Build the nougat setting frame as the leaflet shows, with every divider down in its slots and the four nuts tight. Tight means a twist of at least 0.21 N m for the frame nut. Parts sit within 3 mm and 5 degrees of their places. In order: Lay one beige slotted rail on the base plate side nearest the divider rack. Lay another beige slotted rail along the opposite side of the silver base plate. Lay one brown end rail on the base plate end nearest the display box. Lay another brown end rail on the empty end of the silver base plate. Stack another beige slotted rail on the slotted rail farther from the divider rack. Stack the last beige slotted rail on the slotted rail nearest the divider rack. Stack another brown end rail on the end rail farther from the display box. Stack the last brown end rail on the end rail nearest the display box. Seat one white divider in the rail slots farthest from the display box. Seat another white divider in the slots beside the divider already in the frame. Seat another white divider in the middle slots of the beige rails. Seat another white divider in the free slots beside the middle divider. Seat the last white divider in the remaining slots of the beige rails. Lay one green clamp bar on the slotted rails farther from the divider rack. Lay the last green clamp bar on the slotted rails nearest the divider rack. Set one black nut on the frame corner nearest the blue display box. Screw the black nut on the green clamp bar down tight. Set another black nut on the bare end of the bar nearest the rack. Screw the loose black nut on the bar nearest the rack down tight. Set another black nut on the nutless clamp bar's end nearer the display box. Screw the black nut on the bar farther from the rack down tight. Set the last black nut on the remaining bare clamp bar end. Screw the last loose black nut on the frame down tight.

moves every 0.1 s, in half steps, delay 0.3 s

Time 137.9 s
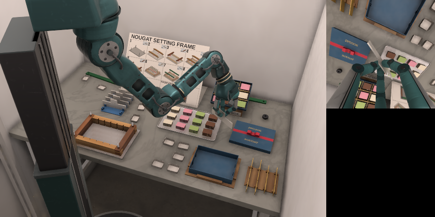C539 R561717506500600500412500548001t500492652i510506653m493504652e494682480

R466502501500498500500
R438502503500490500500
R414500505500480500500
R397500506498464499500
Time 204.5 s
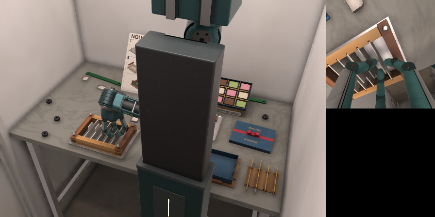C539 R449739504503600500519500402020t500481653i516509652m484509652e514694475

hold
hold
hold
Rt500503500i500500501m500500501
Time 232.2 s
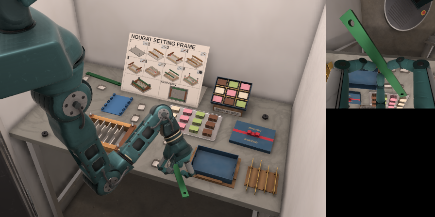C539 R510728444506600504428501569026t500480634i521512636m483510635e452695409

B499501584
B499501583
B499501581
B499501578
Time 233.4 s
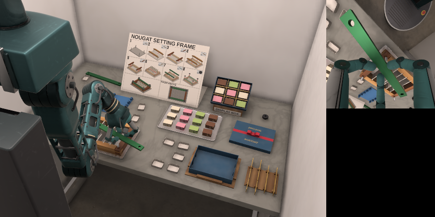C539 R454728484502600507400502508026t500480634i521512636m483510635e432695420

B499502530
B500502522
R502498498 B500502514
hold
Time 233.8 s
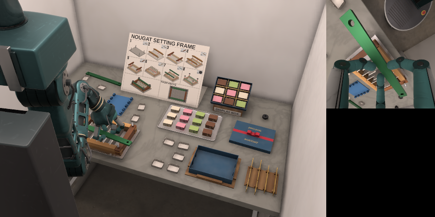C539 R441728487501600508400502495026t500480634i521512636m483510635e428695420

hold
hold
R494500506 B500500500
R486500514500498500500
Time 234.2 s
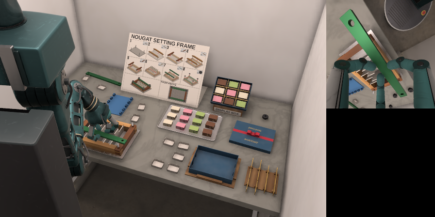C539 R438728487501600508400502492026t500480634i521512636m483510635e427695420

R475508523498494502500
R469516529498492502500
R471528527498492502500
R477538521498494502500
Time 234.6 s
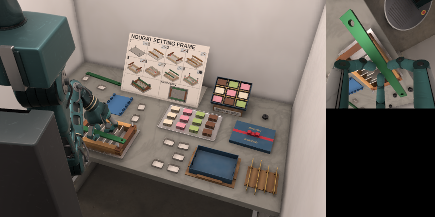C539 R436728489501600507400501491026t500480634i521512636m483510635e426694423

R488538512
R496528504
R500516500
hold
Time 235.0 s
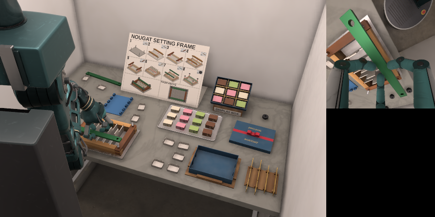C539 R430735494499600505401500485026t500480634i521512636m483510635e425694425

hold
hold
R502500498502498500500
hold
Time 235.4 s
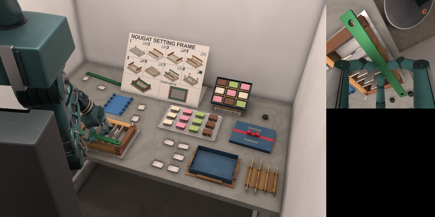C539 R430738494499600506401500486026t500480634i521512636m483510635e425694425

R502502498502500498500
R502504500
R500506500
R500508500
R500510500
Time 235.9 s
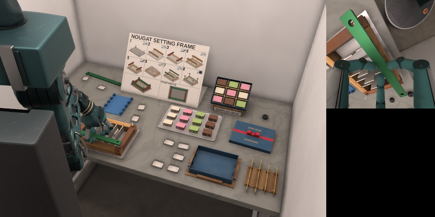C539 R431739494500600507401501485026t500480634i521512636m483510635e425694424

R500508500
R500504500
hold
hold
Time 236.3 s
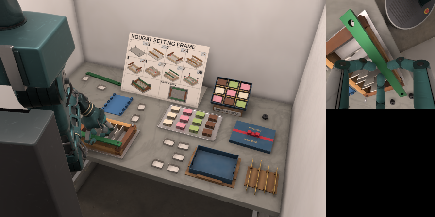C539 R431741494500600507401501485026t500480634i521512636m483510635e425694423

R500508500
R500516498
R500518498502498500500
R500514500
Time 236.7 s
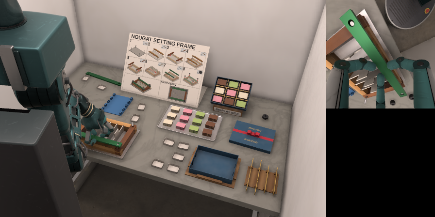C539 R431741494500600507401501485026t500480634i521512636m483510635e425694423

hold
hold
hold
R500500500t500501499i492495496m504498497
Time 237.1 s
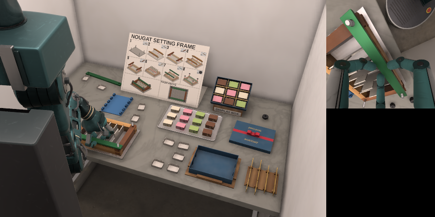C539 R431745494500600508401501484026t500480634i521512636m483510635e425694422

Rt500497500i496498498m499500499
Rt500493502i501501500m494503501
Rt500492503i503502501m492504502
R500500500t500494502m493504502
Rm496502501
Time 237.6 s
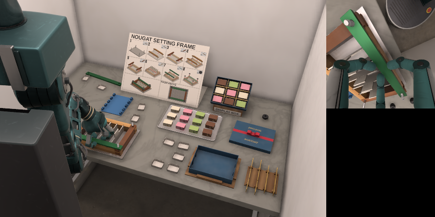C539 R431745494500600508401501484029t500477635i521512636m482511635e426694422

Ri501501500
hold
R500492500t500501500
R502480500t500501500
R502468504
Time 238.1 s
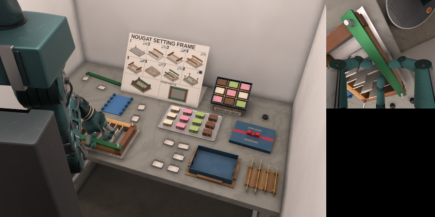C539 R431745494500600508401501484041t500471637i524514637m475514637e425694422

R500462508
R495462520498494500500
R491468538498484500500
R488476558496468498500
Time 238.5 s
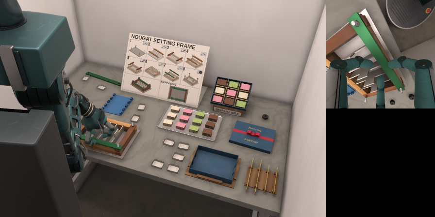C539 R431739495500600508401501484040t500472637i525514637m475514637e425694424

R485482574496450496500
R483486585494440496500
R481494591494436498500
R479496591496438498500
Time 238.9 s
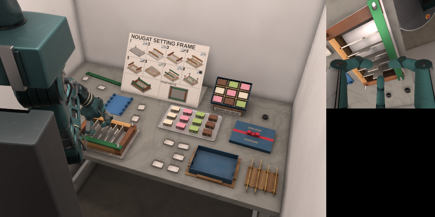C539 R428733506500600505408502462040t500472637i525514637m475514637e424691433

R479498585498442500500
R482498569498456500500
R486500548500476500500
R491502526
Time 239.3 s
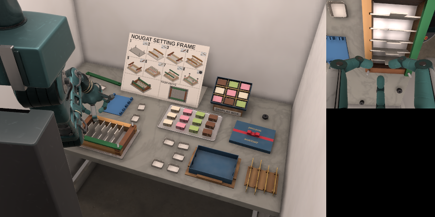C539 R424732525500600500434500425040t500472637i525514637m475514637e422685447

R498500510502498500500
hold
R500500500
hold
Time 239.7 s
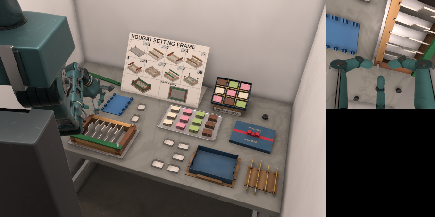C539 R422732532500600500443500418040t500472637i525514637m475514637e422681453

B503500501
B510500502
B520500502
B530500502
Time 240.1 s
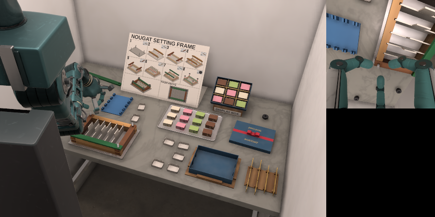C539 R422732532500600500443500418040t500472637i525514637m475514637e421681453

B540500503
B549500504
B557500506
B562500508
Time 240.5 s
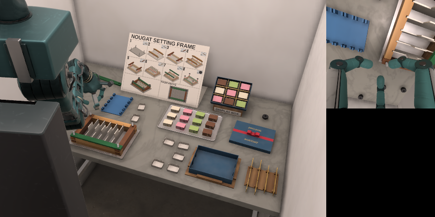C539 R421732544500600501444501417040t500472637i525514637m475514637e422681465

B565500509
B567500509
B568500510
B567501511
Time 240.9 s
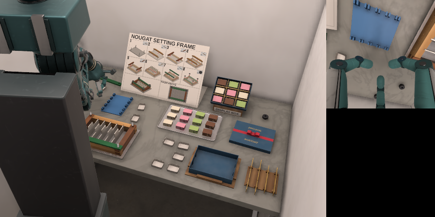C539 R421732570500600500446500416040t500472637i525514637m475514637e423681491

B563501510
B558500507
B552500506
B544500507
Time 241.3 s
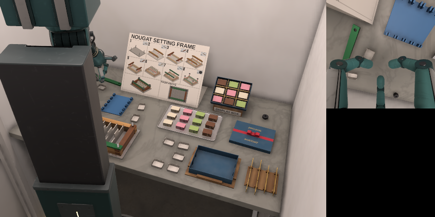C539 R418733599500600500448500414040t500472637i525514637m475514637e423681519

B535500506
B525500503
B515500502
hold
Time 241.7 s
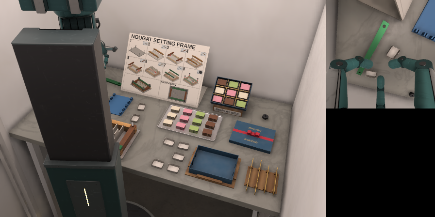C539 R416733618500600500450500414040t500472637i525514637m475514637e422681539

hold
hold
hold
hold
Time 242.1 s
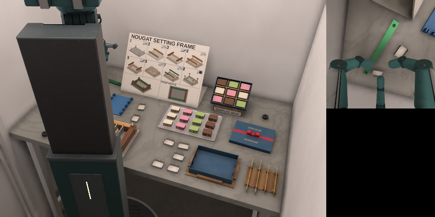C539 R416733622500600500450500413040t500472637i525514637m475514637e422681542

hold
hold
hold
R502512498t500498500i501501500m499501500
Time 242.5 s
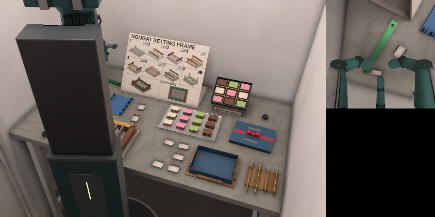C539 R416733622500600500450500413040t500472637i525514637m475514637e422681542

R502530500t500497500i502501500m498501500
R506554503i502501500
R507570505
R506572503
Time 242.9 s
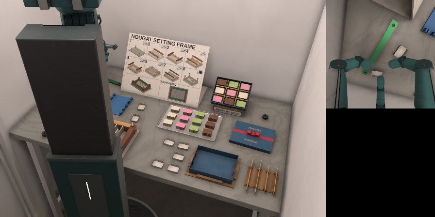C539 R416735621500600500450500413043t500470637i525515637m474515637e422682542

R502562502
R500546500
R500532500
R500522500
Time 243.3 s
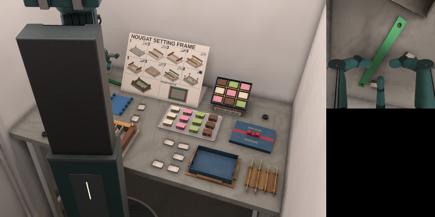C539 R417750622500600500450500413045t500469637i527515637m473515637e423680544

R500518500
hold
hold
hold
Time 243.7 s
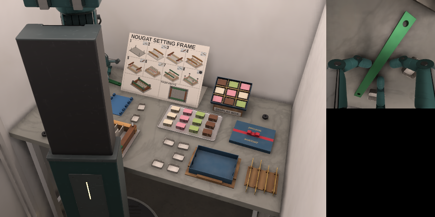C539 R417756622500600500450500413045t500469637i527515637m473515636e422679545

R500504500t500504500i495497500m505497500
Rt500509500i490494500m509495500
Rt500512500i490494500m510494500
Rt500499500i499499500m502499500
Rt500499498i500500498m500500498
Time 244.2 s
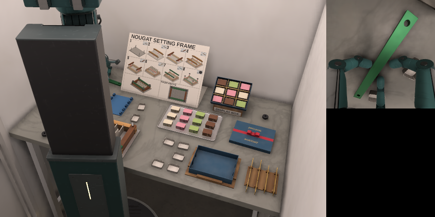C539 R417756622500600500450501413036t500473637i523513636m477513636e422679545

Rt500502497i497498496m503498496
Rt500504497i495497496m505497496
R502500498
R500486498t500507498i494496497m506496497
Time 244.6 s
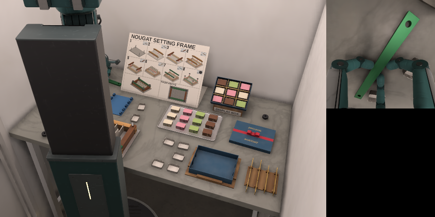C539 R417756622500600500450501413030t500475635i519511635m481511635e422679545

R500470500i495497498m505497498
R496450501
R494440499t500508497
R486442496
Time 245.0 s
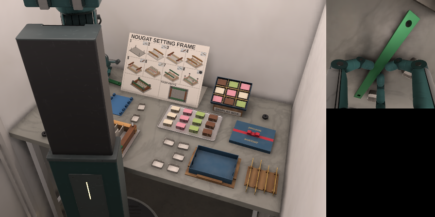C539 R417753622500600500450500413026t500475636i517510634m483510634e422680544

R478452495
R474470495
R475486493
R477494487
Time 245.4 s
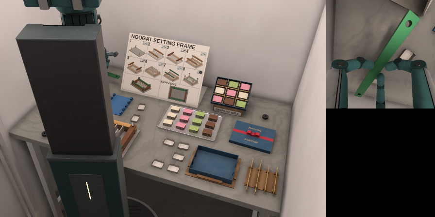C539 R415742622500600501450501413026t500475636i517510634m484510634e422682542

R479498477500496502500
R482500453500486502500
R488500430500474500500
R495500411498464500500t500508496i496496498m503497498
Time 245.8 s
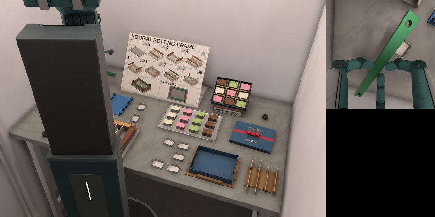C539 R409740619500600500451500413026t500475636i517510634m484509634e420683540

R502500403498460500500i496496498m503497498
R508504400500458500500i496496498m503497498
R510506401500456500500i497496498m503496498
R512504405498460502500i497496497m503496498
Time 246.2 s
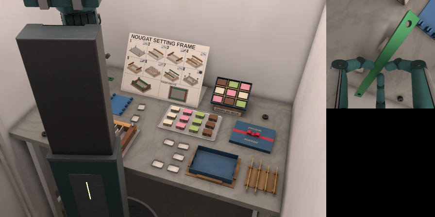C539 R408740601500600500473500404025t500475636i517510635m484509634e424691522

R510500417498468502500i497496497m503496498
R508498438500480500500t500508495i497496497m503496497
R503498462500492500500i497496497m503496497
R500500484i497496497m503496497
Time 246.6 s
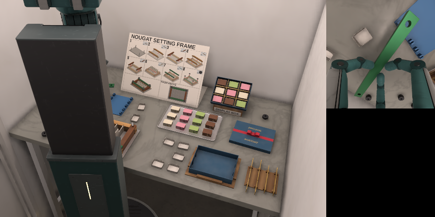C539 R410740581500600500502500400025t500475636i516510635m484509635e431696502

R500500496i497496497m503496497
R500500500498500500500i497495497m503496497
Ri497495497m502496497
Ri497495497m502496497 B500500499
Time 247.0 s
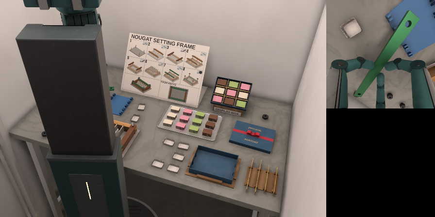C539 R411740576500600500506500400025t500475636i516510635m484509635e433696497

Ri497495497m502496497 B497500493
Ri497495497m502496498 B491500481
Ri497495497m502496498 B485500466
R502498496i498495497m502496498 B479501453
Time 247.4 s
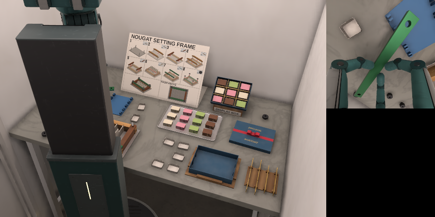C539 R411740575500600500505500400025t500475636i516510635m484509635e433696497

Ri498495497m502496498 B475501442
R502498496i498495497m502496498 B471502435
Ri498495497m502496498 B468502429
R500498500i498495497m502496498 B467502426
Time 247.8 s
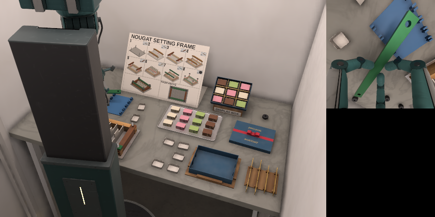C539 R424740569500600500492500400025t500475636i517510635m484509635e435696488

Ri498495498m502496498 B467502425
Rt500507497i495497497m505497497 B468502427
B470502433
B473502441
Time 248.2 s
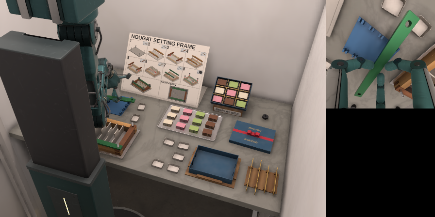C539 R443740555500600500471500404025t500475636i517510635m484509635e436696473

B477501451
B483501463
B489501476
R500502504 B495500489
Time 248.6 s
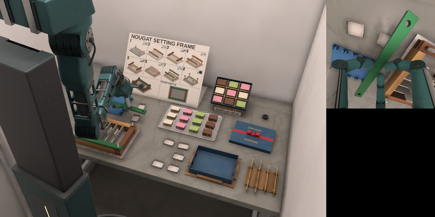C539 R455740540500600500454500411025t500475636i516509635m484509635e434696461

hold
R499500503
hold
hold
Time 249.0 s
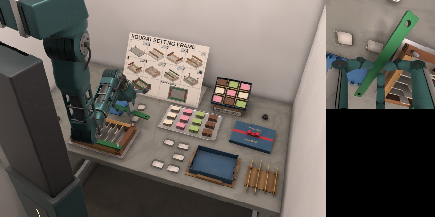C539 R458740536500600500450500414025t500475637i516509635m484509635e433696458

hold
R498490496
R496480496
R486474489498496501500
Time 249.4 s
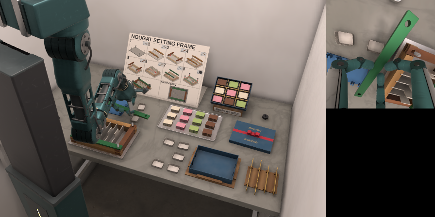C539 R458740536500600500450500413025t500475637i516509635m484509635e433696458

R474472479496492502500
R469480473496490504500
R471490474496490504500
R477496480496492504500
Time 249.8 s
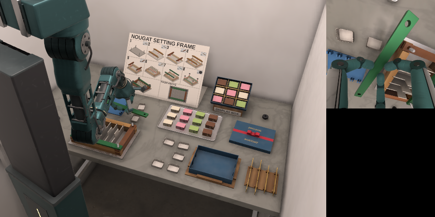C539 R455735534499600499452498412025t500475637i516509635m484509635e433696457

R481500485496494504500
R479502484496492504500
R473502478496490504500
R471504472496490504500
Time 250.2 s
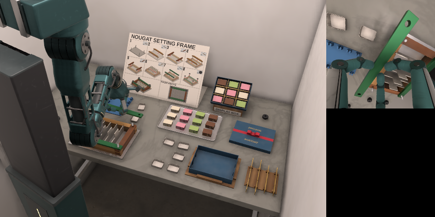C539 R449734529496600495458494409025t500475637i516509635m484509635e432696454

R471508474496492504500
R480514483
R491516491498498501500
R498512496
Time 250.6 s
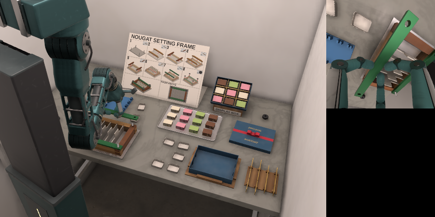C539 R443735524494599492465490407025t500475637i516509635m484509635e432696449

hold
hold
hold
R498500501
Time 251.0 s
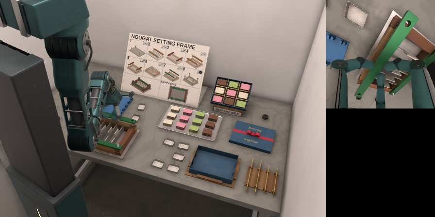C539 R442738522494599491465489407025t500475637i516509635m484509635e432695448

R499502503
R499502503
R498502501500502500500
R500504500
R500508500
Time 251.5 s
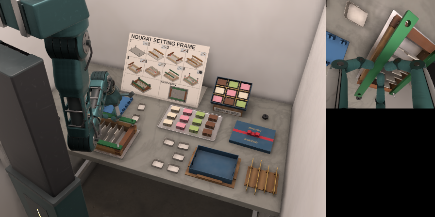C539 R442738523494599491465489407025t500475637i516509635m484509635e432695448

R500510500
R500510500
hold
hold
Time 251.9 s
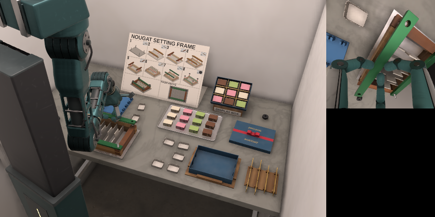C539 R442740523494599491465489407025t500475637i516509635m484509635e432695448

hold
R499508498
R499518498
R499520498
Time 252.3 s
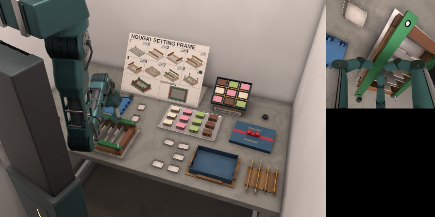C539 R442741523494599491465489407025t500475637i516509635m484509635e432695447

R499516498
hold
hold
hold
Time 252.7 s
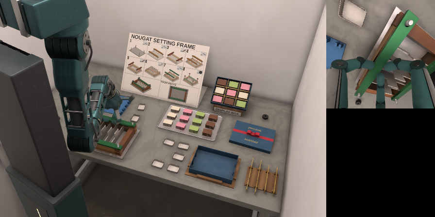C539 R442744522494599491465489407025t500475637i516509635m484509635e432695446

hold
R500500500t500504498i498499498m502499498
Rt500500499i499500500m501500500
Rt500499500i501501500m499501500
Rt500498500i502501500m498501500
Rt500498500i503502500m497502500
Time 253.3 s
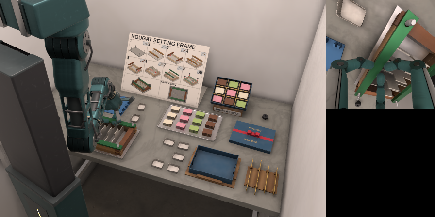C539 R442745522494599491465489407025t500474636i516509635m484509635e432695446

Rt500497500i503502500m497502500
Rt500497500i506503501m494503501
Rt500499500i506503501m494503501
R500494500t500501500
